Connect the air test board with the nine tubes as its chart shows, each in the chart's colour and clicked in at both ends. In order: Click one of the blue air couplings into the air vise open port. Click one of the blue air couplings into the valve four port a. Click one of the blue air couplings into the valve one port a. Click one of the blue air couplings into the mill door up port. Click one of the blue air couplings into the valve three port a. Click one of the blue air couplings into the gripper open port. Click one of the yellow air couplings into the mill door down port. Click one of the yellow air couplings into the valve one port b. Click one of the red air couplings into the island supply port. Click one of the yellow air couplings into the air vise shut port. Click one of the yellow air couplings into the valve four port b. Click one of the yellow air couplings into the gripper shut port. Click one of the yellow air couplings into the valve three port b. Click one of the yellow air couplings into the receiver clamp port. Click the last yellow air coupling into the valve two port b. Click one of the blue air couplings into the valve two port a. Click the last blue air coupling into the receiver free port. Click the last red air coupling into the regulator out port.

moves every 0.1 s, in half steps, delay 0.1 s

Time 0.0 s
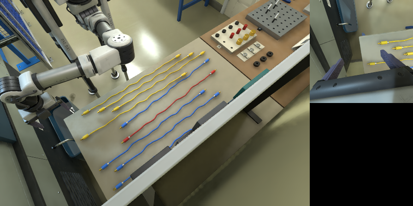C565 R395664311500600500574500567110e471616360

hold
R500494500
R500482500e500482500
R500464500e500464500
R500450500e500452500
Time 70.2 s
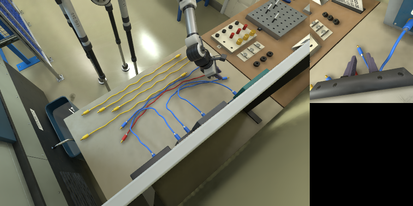C565 R589682375571571497496500400029e527610460

R537532504
R522532500
R508522499e500508493
hold
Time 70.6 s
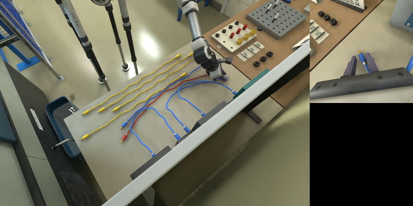C565 R597688376571571497495500400029e527615458

hold
R500500500500500500471
hold
hold
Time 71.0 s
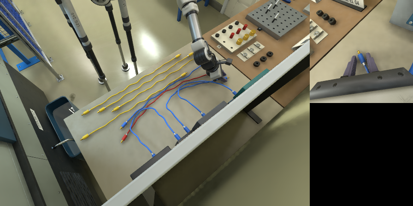C565 R597689376571571496495500400029e527615457

hold
hold
hold
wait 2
R498482496500508500500
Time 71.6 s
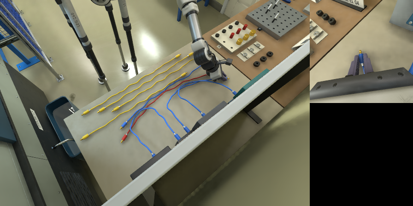C565 R597689376571571496495500400013e527615457

R497462491500516500500
R494434484500524500500
R493420478500532500500
R491410474500538500500
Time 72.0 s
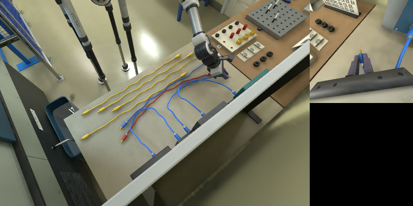C565 R596680374570570488483500402013e527611461

R489410473500538500500
R487410469500538500500e488448524
R486412464500540500500e487448518
R484414460500540500500
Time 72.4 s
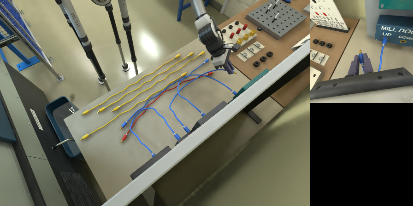C565 R594662368564570470457500410013e525600467

R483418459500538500500
R479420456499538502500
R480426455499538502500
R497448449500538500500
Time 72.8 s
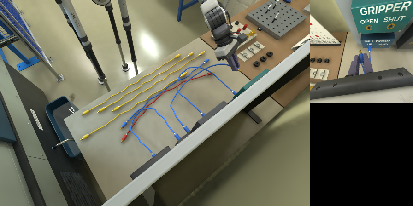C565 R590645359553571453434500425013e523593469

R512476445500534500500
R523498450500522500500
R523504460500512500500
R513502478
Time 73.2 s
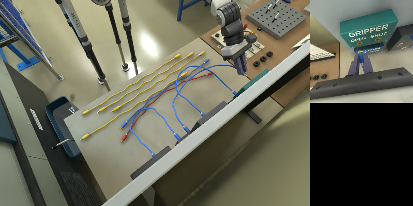C565 R593640349543571444420500439013e525597463

hold
R502500501
hold
hold
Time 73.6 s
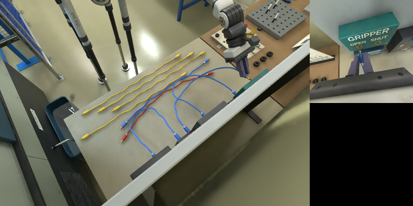C565 R594640347542571443420500440013e525598459

hold
hold
R501500498
R503500495
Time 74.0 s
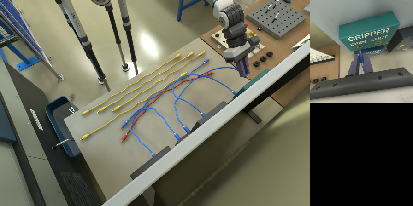C565 R594640347542571443420500440013e525599459

R506502492
R507502490
R507502490
R505500489
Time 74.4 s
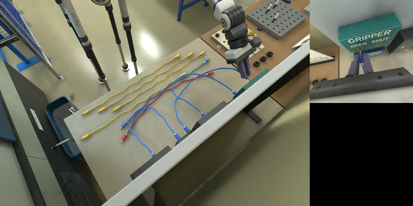C565 R595641345542571443420500440013e525599457

R504500491
R506500492
R507500493
R507500490
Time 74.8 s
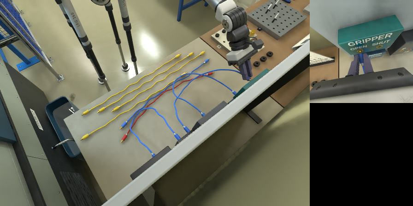C565 R596641344542571443420500440013e526600455

R507500490
R508500489
R508500489
R509500487
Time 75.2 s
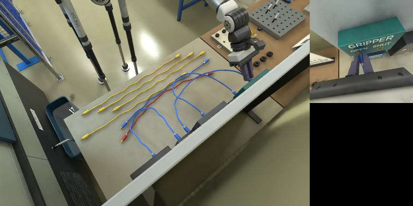C565 R597641342542571444420500440013e526600453

R510500485
R511500484
R510500485
hold
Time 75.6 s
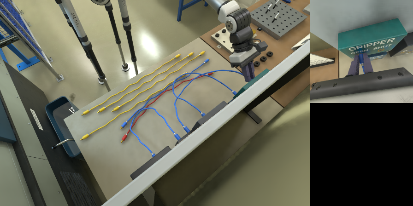C565 R598641341541572444420500440013e526601450

R508500489
R506500492
R503500495
R500502497
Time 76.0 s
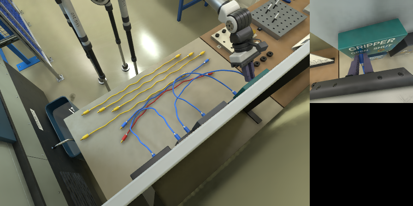C565 R598641341541572444420500440013e526601450

R498502499
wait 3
R497500500
hold
hold
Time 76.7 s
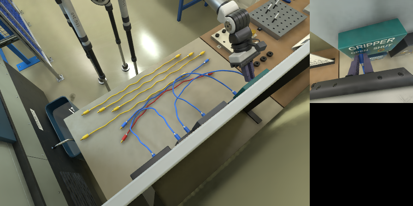C565 R598641341542571443420500440013e526601452

R500500500500500500500
hold
hold
hold
R500500500500500500514
R500500500500500500510
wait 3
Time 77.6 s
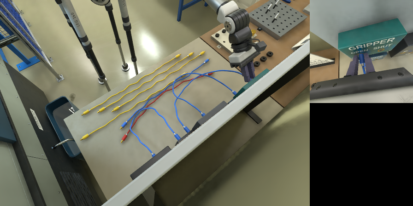C565 R598641341542571443420500440026e526601452

hold
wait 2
R491484513500498500500
R479468530500496500506
R466458552500486500500
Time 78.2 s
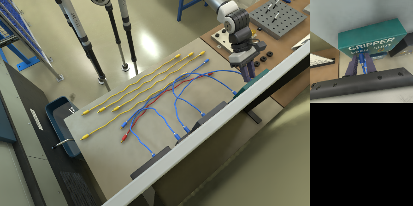C565 R597640342543571444420500440023e525600453

R454466566500478500500
R442486569500470500500e478446570
R434506564502464501500e485476560
R427524549502460501500e495504543
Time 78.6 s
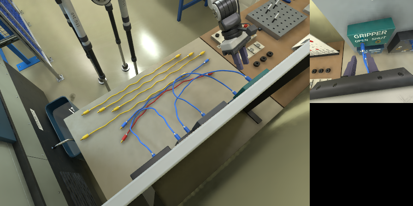C565 R589633354551570450429500429029e522589466

R420532534500460500500e498504520
R414538525500460500500e499498502
R411538523502460501500e507514490
R410540525502460501500e510520478
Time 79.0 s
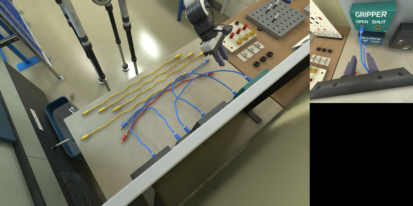C565 R573639363562570465451500413029e521589472

R411540526500460500500
R412542529500460500500
R412542529502460501500
R410542528502460501500
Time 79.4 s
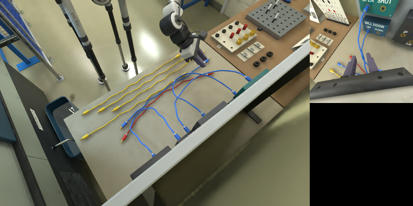C565 R554647368569570483477500403029e523591467

R408544526502460501500e506506436
R412544529500458500500e502502431
R422548528500458500500e502512431
R444562522502460501500e502524431
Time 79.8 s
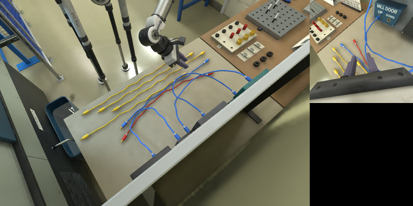C565 R536655374571570503505499400029e524592455

R466578513502462501500e501524432
R490590510502466501500e499528438
R505590511502474501500e497518452
R512574511500484500500e497514469
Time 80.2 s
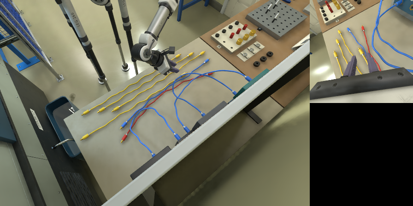C565 R529670377568570522531500405029e524597442

R514550508
R509526504499500502500
hold
hold
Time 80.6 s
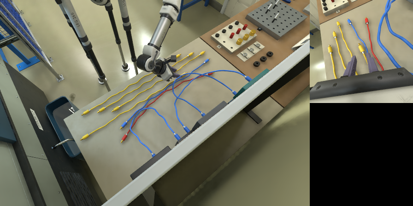C565 R531682379566570526537500407029e524600438

hold
R521508508500502500496
R543514515500504500500
R548520522
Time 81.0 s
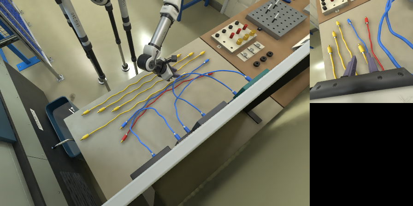C565 R532682379566571526537500407029e524600439

R537522521500502500506
R523522516
R514520512
R505516506
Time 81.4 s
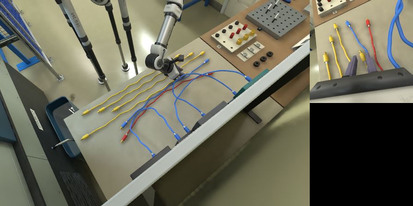C565 R540686384566571525535500406025e525601444

R501514506
hold
hold
hold
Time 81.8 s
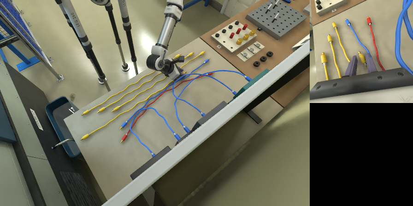C565 R541689385566570525535500406025e525602445

R500500500500500500474
hold
hold
hold
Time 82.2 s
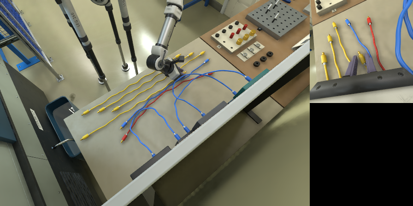C565 R541689385566570525535500406017e525602445

hold
hold
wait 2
R500478497502508501500
R499452494506516502500
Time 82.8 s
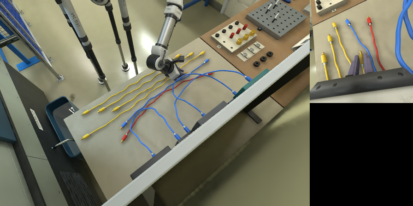C565 R541689385566571525535500406013e525602445

R502420494508524503500
R506400492510530502500
R517392480510536502500e488452548
R528398466513538502500e499490550
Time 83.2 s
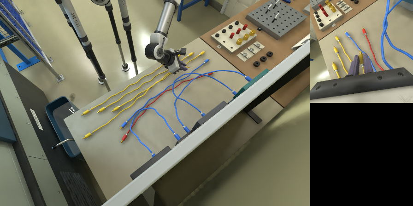C565 R542672383569570516517506402013e523591450

R545408453514538500500e500500534
R554418440513538499500e501506516
R564430430511538498500e501502498
R570440424512538496500e499496484
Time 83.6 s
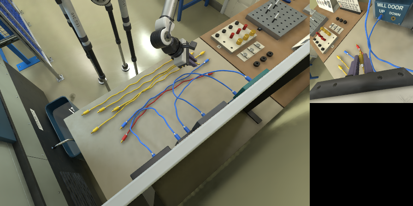C565 R551653373571570504490516402013e523589457

R574442418512540496500
R574446415512540496500
R570458420511540495500
R565480428510540492500
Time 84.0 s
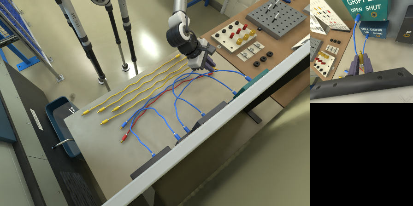C565 R566642356572569491464525410013e522588452

R554516440510540492500
R543550449510540492500
R529586462510538492500
R519608472509538491500
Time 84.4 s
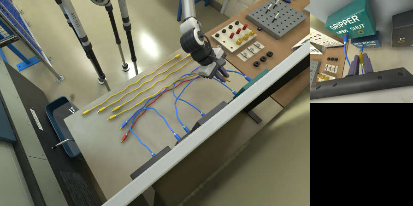C565 R576646344570567476443534425013e523592447

R513614478509538491500
R511606481509534491500e510552500
R514576476505524493500e505538489
R518544474502512497500
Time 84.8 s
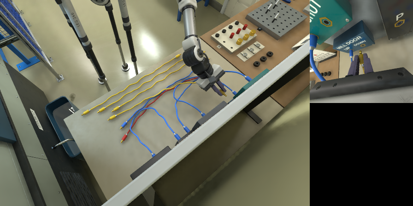C565 R579668340567564464429542443013e526603447

R514518483500504500500
hold
R500500500
hold
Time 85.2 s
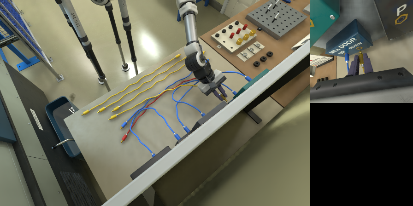C565 R582671337566564461427542446013e526607444

hold
R502502497
R506502495
R508502491
R507500490
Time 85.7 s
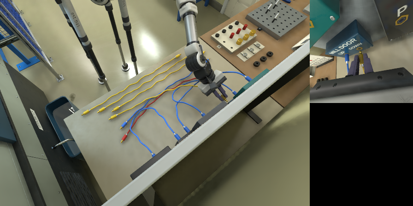C565 R582672336566564461428542446013e526607443

R506500492
R507500493
R507500493
R507500493
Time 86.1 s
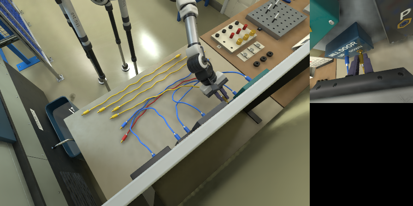C565 R584672334566564461427542446013e526608441

R504500491
R505500489
R508500489
R508500489
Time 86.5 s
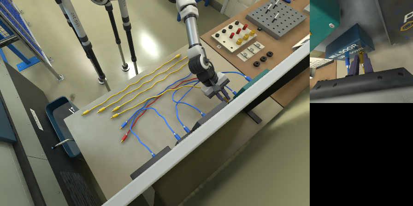C565 R585672333566564462428542445013e525609440

R508500489
R510500485
R511500484
R510500482
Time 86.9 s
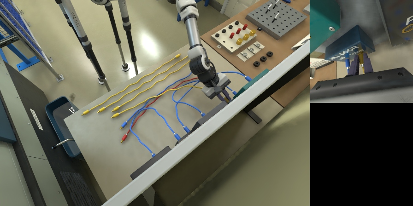C565 R586672332566565462428542446013e525609438

R508500486
hold
R505500489
R503500492
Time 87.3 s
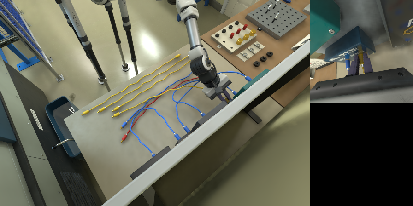C565 R586672332566565463428542446013e525609438

R502500494
R500500497
hold
hold
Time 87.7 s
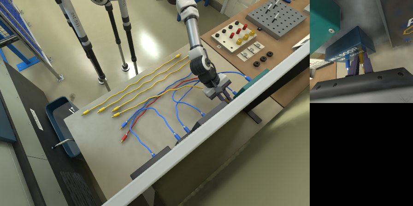C565 R586672332566564462428542445013e525609438

R498500499
R497500500
hold
R497500500500502500500
hold
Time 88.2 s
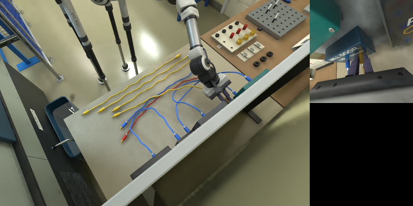C565 R586672332566564461428542446013e525609439

hold
R496500502500500500514
R496500502500500500511
hold
hold
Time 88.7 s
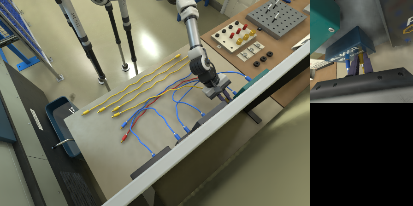C565 R586672332567564461428543446013e525609439

hold
hold
hold
hold
R484486509500502500500
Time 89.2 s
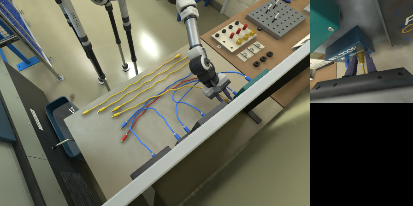C565 R586672332566564461427543446024e525609439

R467470519499506502500
R450448533498512503500
R441436542497520505500e497440581
R439434545497530508500
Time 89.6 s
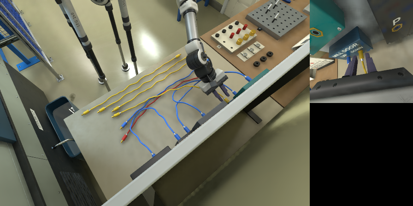C565 R580666336564564458425541449024e526604446

R439442538497536508500
R429460521496540509500
R413478503498540510500
R399492488498540510500
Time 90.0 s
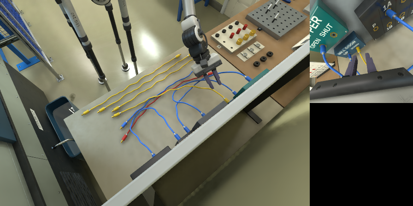C565 R567655343549566443413536467024e524594463

R392500481498540510500
R391508475499540512500e497492505
R392512473499540512500e499496494
R389512474500540510500
